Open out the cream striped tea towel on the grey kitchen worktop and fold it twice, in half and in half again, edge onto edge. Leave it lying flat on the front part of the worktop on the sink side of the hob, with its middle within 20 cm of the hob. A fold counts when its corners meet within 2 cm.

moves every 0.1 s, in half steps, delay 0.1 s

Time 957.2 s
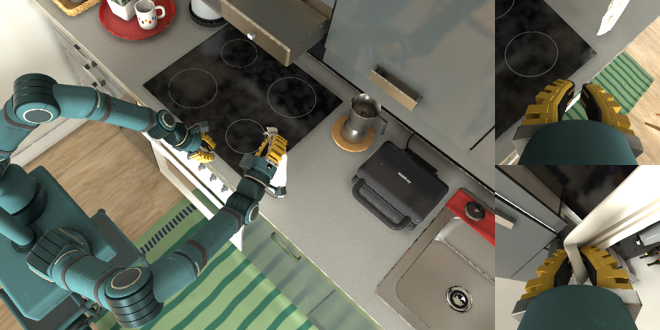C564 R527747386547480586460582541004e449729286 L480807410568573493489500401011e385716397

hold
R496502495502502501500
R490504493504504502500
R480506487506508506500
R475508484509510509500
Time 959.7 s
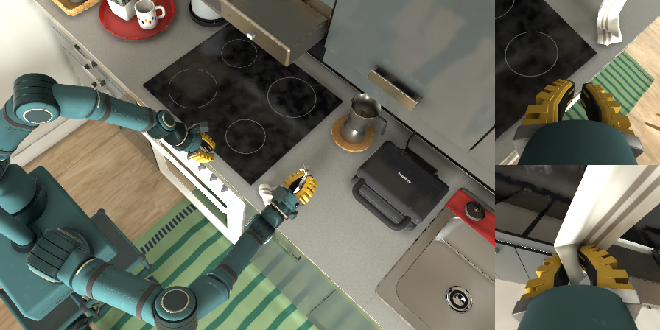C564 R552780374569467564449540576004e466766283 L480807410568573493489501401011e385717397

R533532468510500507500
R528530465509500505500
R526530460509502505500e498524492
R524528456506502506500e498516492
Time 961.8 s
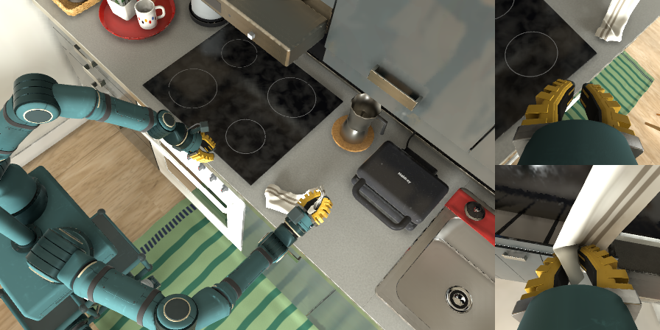C564 R561782361572466560446528580004e465772280 L480807410568573493489500401011e385717397

R474438527e489454499 L500500500
R470440527500502500500e490452501
R463442530e489452503
R461444531502504501500e488452505
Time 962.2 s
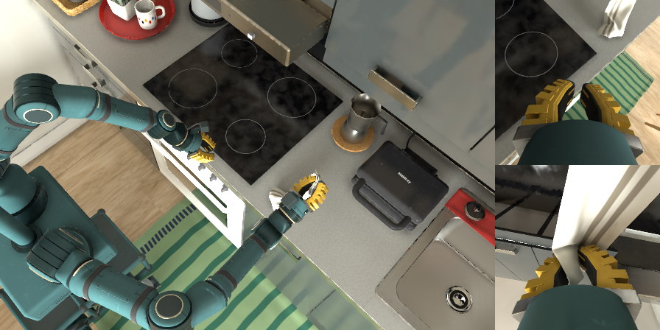C564 R556769367572466560447529580004e463763280 L480807410568573493489500401011e385716397

R459446530e486446509
R459446530502504501500e485446510
R459448530502502501500e484448512
R460454528502502501500e484452512
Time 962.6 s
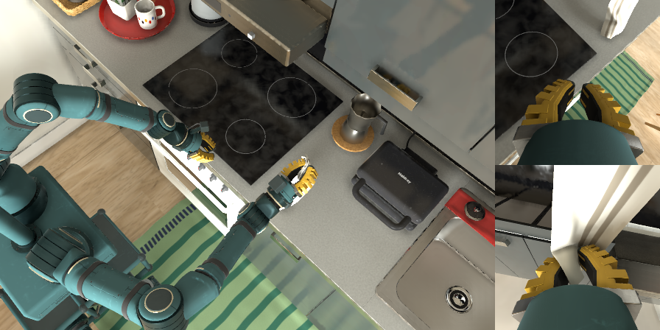C564 R547758373574466558449527582004e460752281 L480807410568573493489500401011e385716397

R462460528502504501500e486458513
R463466526e486462513
R464472524e488466514
R466478520500502500500
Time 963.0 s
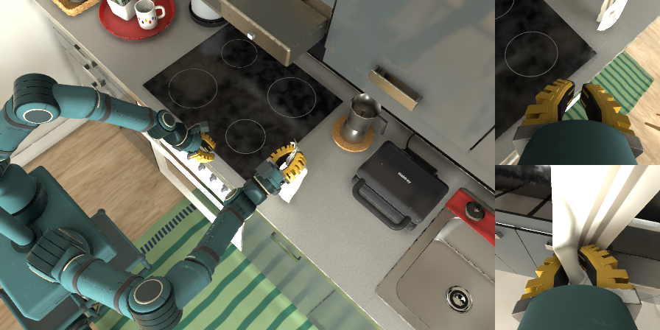C564 R539750378575466556450526583004e457743284 L480807410568573493489500401011e385717397

R464478521500504500500
R464478521
R465478522501502498500
R469480520501502498500
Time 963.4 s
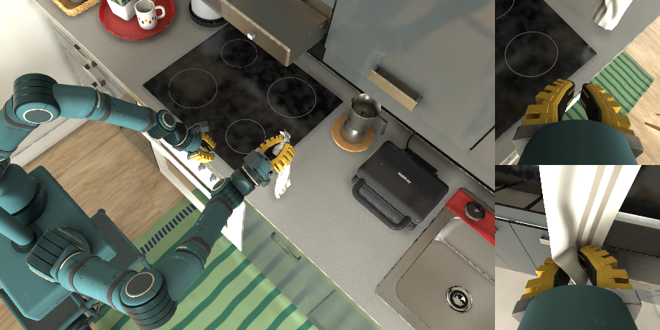C564 R532746383576466555452526584004e455736286 L480807410568573493489500401011e385716397

R472484519500502500500e490474515
R479486514
R486490509500502500500
R494496503
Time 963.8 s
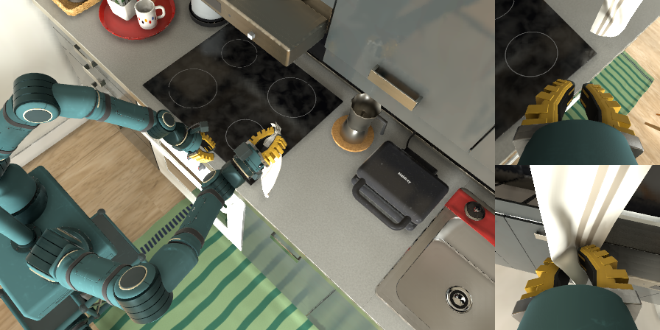C564 R526742386577465554453526584004e453732288 L480806410568573493489500401011e385716397

hold
hold
hold
hold
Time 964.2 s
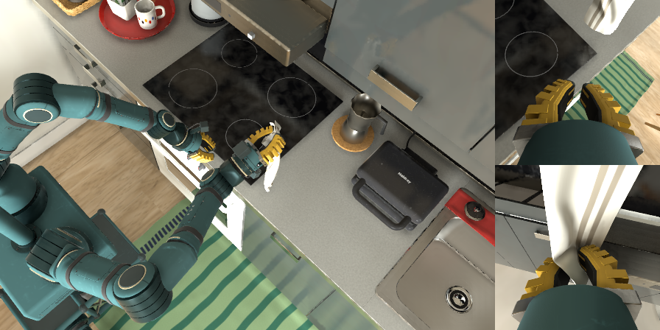C564 R526742386577465553454526585004e452731289 L480807410568573493489500401011e385716397

hold
hold
hold
hold
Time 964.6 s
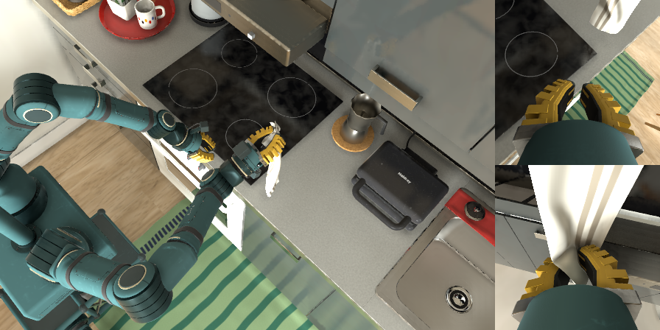C564 R526742386577465553454526585004e452731289 L480807410568573493489500401011e385716397

hold
hold
hold
hold
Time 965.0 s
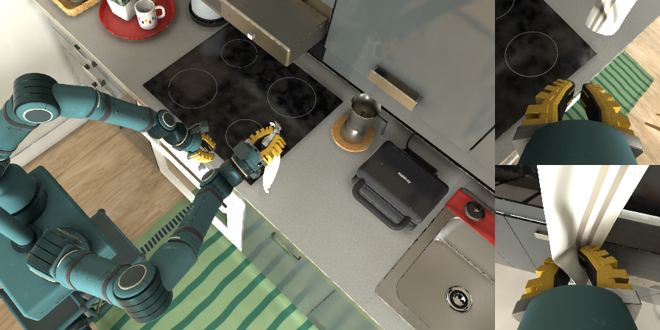C564 R526742386577465553454526585004e452731289 L480807410568573493489500401011e385716397

hold
hold
hold
hold
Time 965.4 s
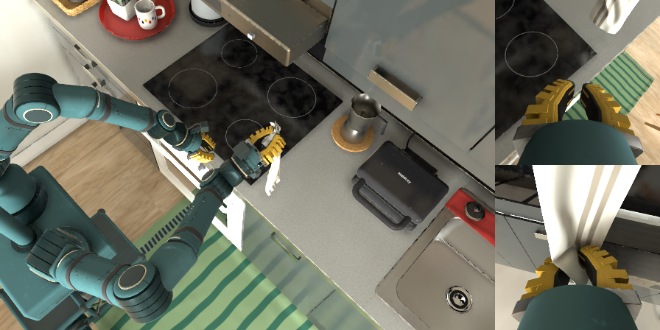C564 R526742386577465553454526585004e452731289 L480807410568573493489500401011e385716397

hold
hold
hold
hold
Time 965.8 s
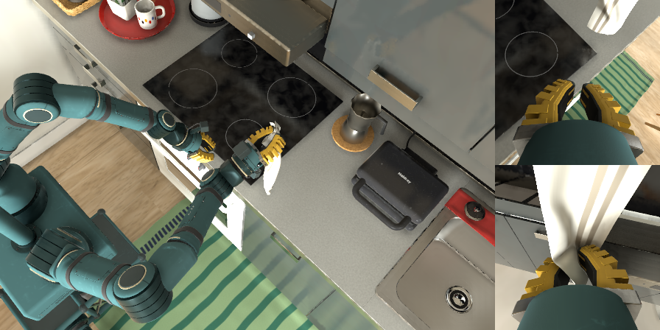C564 R526742386577465553454526585004e452731289 L480807410568573493489500401011e385716397

hold
hold
hold
hold
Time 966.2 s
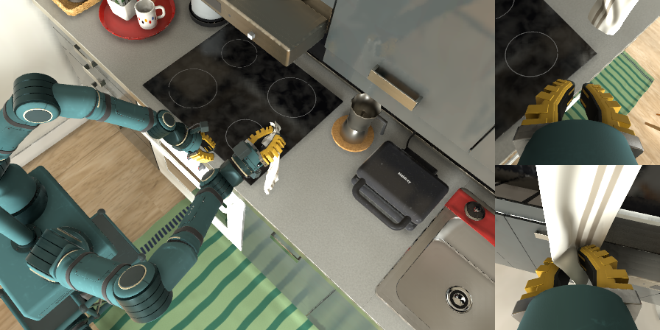C564 R526742386577465553454526585004e452731289 L480807410568573493489500401011e385716397

hold
hold
hold
hold
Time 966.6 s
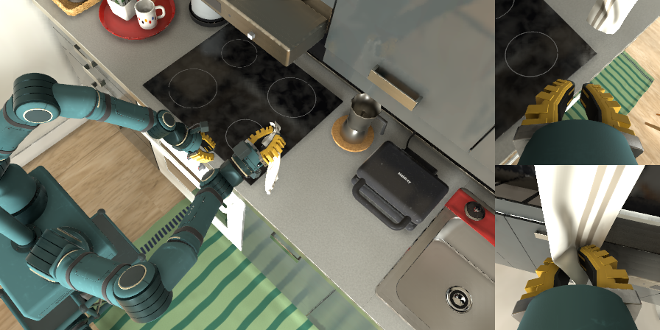C564 R526742386577465553454526585004e452731289 L480807410568573493489500401011e385716397

hold
hold
R502508501
R505518498
R514528494
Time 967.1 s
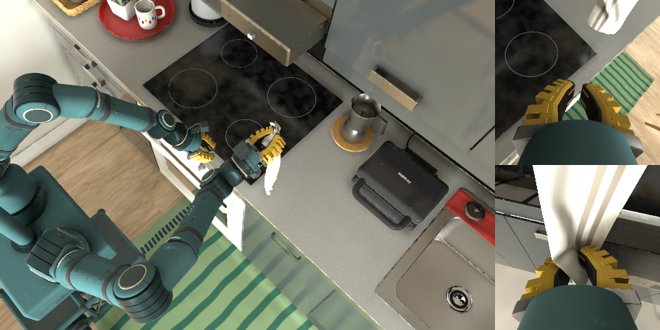C564 R526742386577465553454526585004e453732289 L480807410568573493489500401011e385716397

R524532490
R535532485e516530495
R543526483e516530495
R552522480e516530495
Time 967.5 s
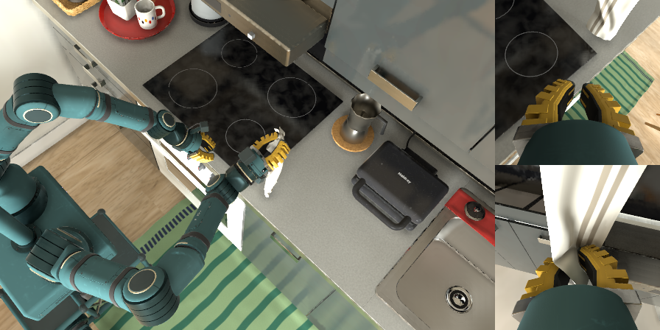C564 R530749384577465553454526585004e456737288 L480807410568573493489500401011e385716397

R555520477
R551522477
R547526475500498500500
R544530474500496500500e513538489
